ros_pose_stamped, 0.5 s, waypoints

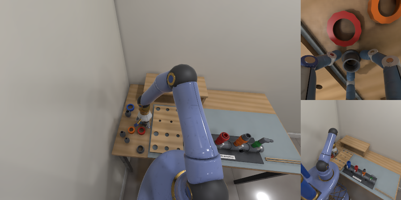R 449 236 21, 1 0 -100, 85 53 1, 42, tips 0 -29 146, 25 14 146, -26 15 147. Base. Camera 15 158 842, 61 6 -79, 10 -100 0
pose: {position: {x: 0.4487, y: 0.2357, z: 0.0209}, orientation: {x: 0.484, y: 0.875, z: 0.003, w: 0.005}}
gripper: {position: 0.0424}
thumb: {thumb_x: 0.0000, thumb_y: -0.0291, thumb_z: 0.1465}
index: {index_x: 0.0250, index_y: 0.0143, index_z: 0.1464}
middle: {middle_x: -0.0257, middle_y: 0.0146, middle_z: 0.1468}
base: {forward: 0.0000, left: 0.0000, turn_left: 0.000}

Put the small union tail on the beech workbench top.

pose: {position: {x: 0.4417, y: 0.2029, z: 0.1082}, orientation: {x: 0.470, y: 0.883, z: 0.002, w: 0.002}}
thumb: {thumb_x: 0.0000, thumb_y: -0.0294, thumb_z: 0.1464}
index: {index_x: 0.0253, index_y: 0.0146, index_z: 0.1465}
middle: {middle_x: -0.0248, middle_y: 0.0139, middle_z: 0.1461}
base: {forward: 0.0000, left: 0.0001, turn_left: 0.000}
